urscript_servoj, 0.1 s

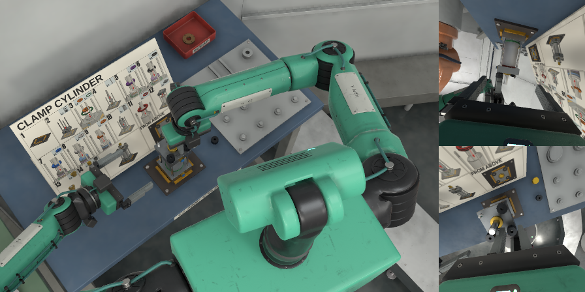R joints 67 22 -83 112 -111 96 86, 460 -14 150, 0 0 -100, 2 -100 0, 27. L joints 44 64 -84 114 -5 21 55, 464 134 138, 26 -94 -21, 96 26 0, 110. Torso joints 761. Base. Camera -90 230 1436, 36 -22 -91, -46 -89 4
servoj([1.1726, 0.3886, -1.4545, 1.9497, -1.9332, 1.6669, 1.5047]) # right
rq_move(193) # right
servoj([0.7756, 1.1142, -1.4732, 1.9900, -0.0857, 0.3619, 0.9574]) # left
rq_move(1) # left
set_torso([0.761])
set_base([0.000, 0.000, 0.0000])

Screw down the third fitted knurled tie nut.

servoj([1.1934, 0.3904, -1.4754, 1.9480, -1.9191, 1.6488, 1.3094]) # right
set_base([0.000, 0.000, 0.0002])
